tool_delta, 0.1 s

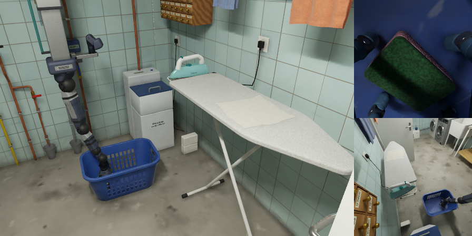R -596 1442 1605, 0 100 0, -36 0 93, 109, tips 0 -65 146, 60 0 147, 0 61 147, -60 0 146. Base. Camera 1466, -1 47 88, 100 2 0

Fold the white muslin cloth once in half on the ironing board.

R500500500500500500497t500503500i500500500m500500500r499500500 B500500500
